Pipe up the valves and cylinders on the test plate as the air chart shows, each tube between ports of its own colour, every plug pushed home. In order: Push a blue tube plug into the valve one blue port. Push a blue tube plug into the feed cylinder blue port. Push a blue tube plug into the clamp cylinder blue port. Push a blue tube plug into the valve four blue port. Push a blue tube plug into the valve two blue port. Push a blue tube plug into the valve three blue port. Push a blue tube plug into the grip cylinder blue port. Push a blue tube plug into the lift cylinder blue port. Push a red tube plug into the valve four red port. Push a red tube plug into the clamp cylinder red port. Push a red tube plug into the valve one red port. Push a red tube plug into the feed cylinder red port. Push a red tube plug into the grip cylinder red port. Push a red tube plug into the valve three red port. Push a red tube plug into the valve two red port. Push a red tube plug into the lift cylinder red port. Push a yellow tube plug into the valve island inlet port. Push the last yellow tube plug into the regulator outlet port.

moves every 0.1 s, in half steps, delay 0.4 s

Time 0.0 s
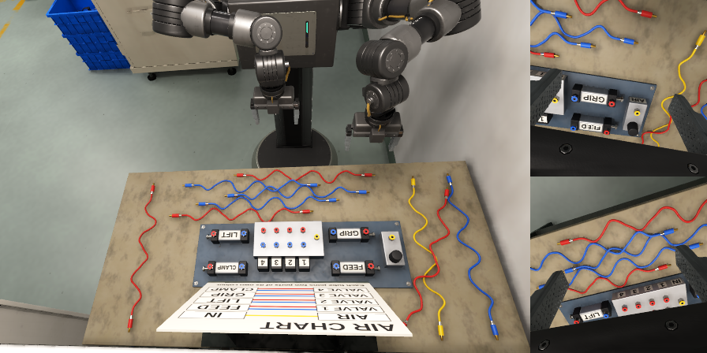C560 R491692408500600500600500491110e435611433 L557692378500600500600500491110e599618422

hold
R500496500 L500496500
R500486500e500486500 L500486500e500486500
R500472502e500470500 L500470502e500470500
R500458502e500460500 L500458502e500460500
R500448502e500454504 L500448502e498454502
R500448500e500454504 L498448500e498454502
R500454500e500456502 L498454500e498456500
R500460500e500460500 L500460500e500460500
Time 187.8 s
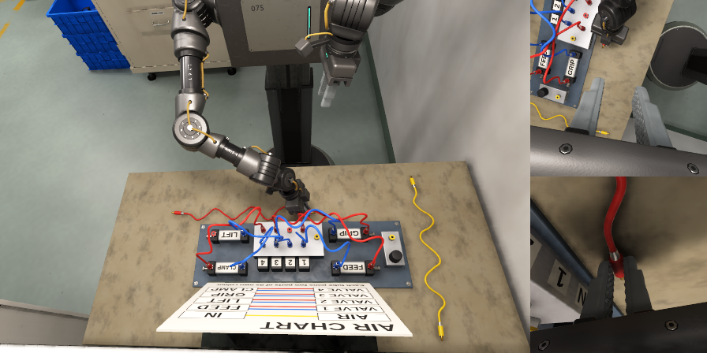C560 R513760360539591484512513598012e432672389 L522642382479597490494509599030e597563411

R502460504
R502478502
hold
R500498500
hold
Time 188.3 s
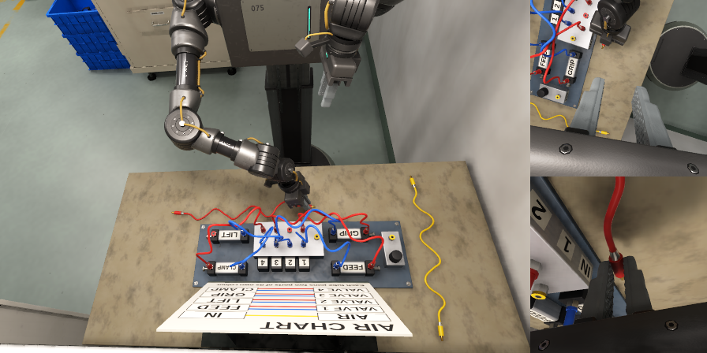C560 R513749361539590483512513598012e429666386 L522642382479597490494509599030e597563411

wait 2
R498480502498498500500
R496462502494494500500
R490462502482482500500
R486476504468470498500
R484484504456462498500
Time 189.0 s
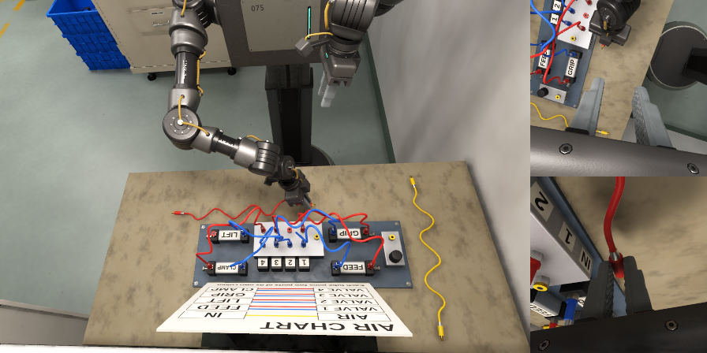C560 R514747361539590483512513598012e429664386 L522642382479597490494509599030e597563411

R480484502450462500500e444498510
R476482502446464502500e446494510
R476478500446468506500e452500512
R474478500446472514500e462506512
R472480498444476522500e472506510
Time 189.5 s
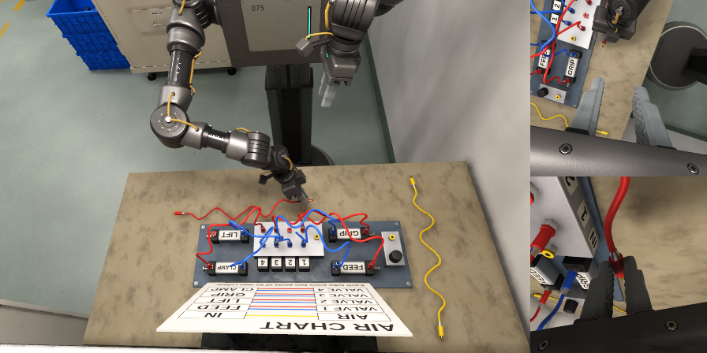C560 R511739362544585472493534594012e421660386 L522642382479597490494509599030e597563411

R474484496446480528500e488502504
R474488494448482534500e506498498
R476492492452484540500e528488488
R478496490456488544500
R482498488460490548500
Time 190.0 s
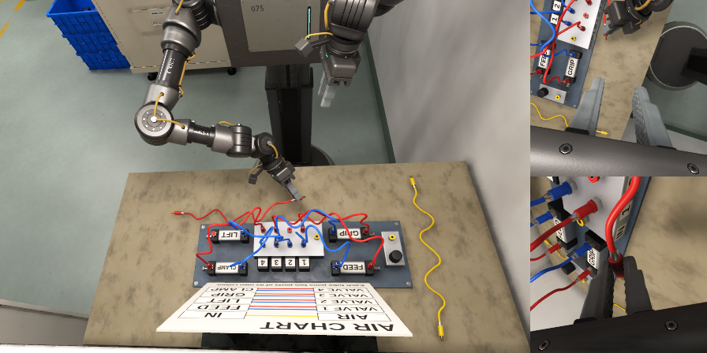C560 R504734362548570447464571561012e409660388 L522642382479597490494509599030e597563412

R484498486462492554500
R486498482468492556500
R488500480472494558500
R488502476474496558500
R490502474476498560500
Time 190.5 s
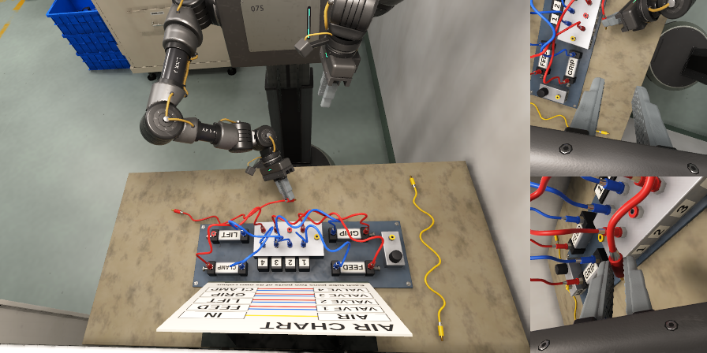C560 R498732360534558426431569522012e418656385 L522642382479597490494509599030e596563412

R496502468480498558500
R502506464484500552500
R502514456490500534500
R500526450496500518500
R496530458
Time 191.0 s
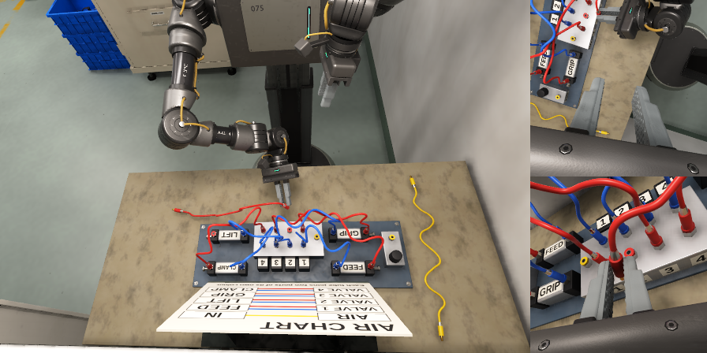C560 R495733354509548413404527504012e425666387 L522642382479597490494509599030e597563412

R498526474
R498514488
hold
hold
hold
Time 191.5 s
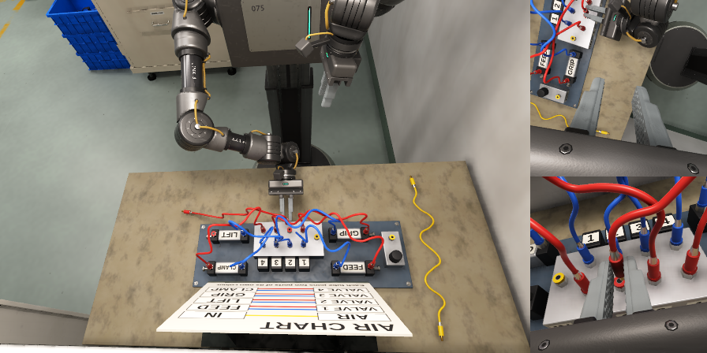C560 R495738343497541409400499503012e434670388 L523642382479597490494509599030e597563412

hold
hold
hold
R506504500
R512510498
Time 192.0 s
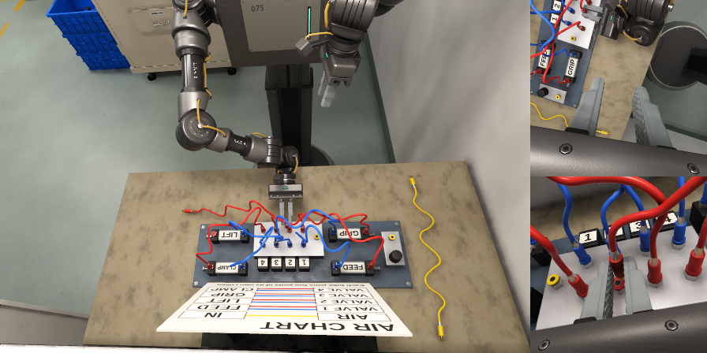C560 R495740341497541409400500503012e435669388 L522642382479597490494509599030e596563412

R512512496
R506512496
R502514498
R502516500
R502518500
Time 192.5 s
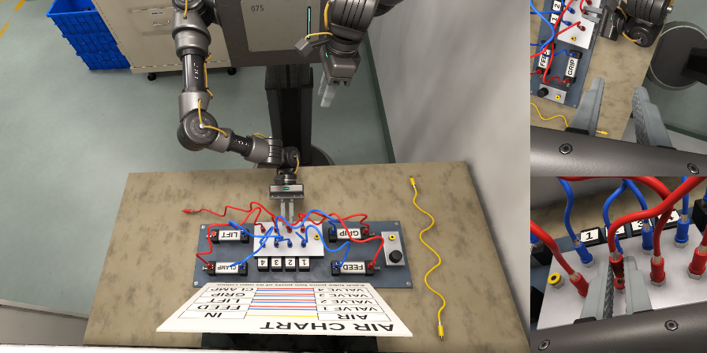C560 R496741341497541409400500503012e437670388 L522642382479597490494509599030e597563412

R502524498
R502520500
R502522500
R502520500
hold
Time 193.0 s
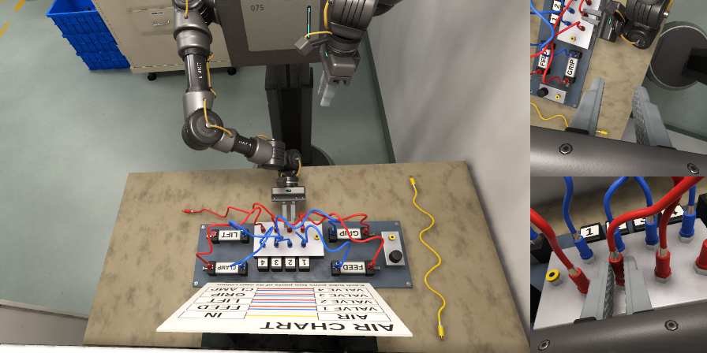C560 R497744340497540409400500503012e440671388 L522642382479597489494509599030e596563411

R500508500
R500502500
R500498500
R502494500
hold
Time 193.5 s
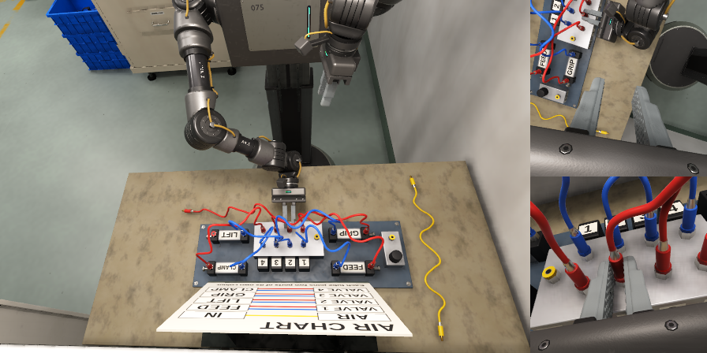C560 R497745340497539408400500503012e442671389 L522642383479597489494509599030e596563411

hold
hold
hold
R500498498
R500500498498500500518
